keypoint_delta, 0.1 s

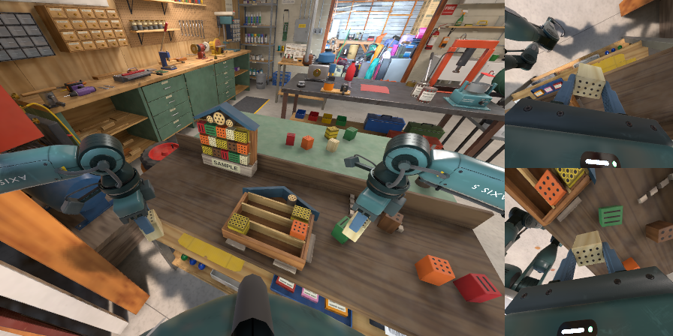R 277 394 262, 0 100 1, 76 -1 65, 47. L -271 395 262, 0 100 0, -50 0 86, 47. Base. Head 0 40. Camera 585, 0 64 77, 100 0 0

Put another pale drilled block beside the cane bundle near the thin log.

R500500499508499507493499494 L500499499506500492496501509 B518512449
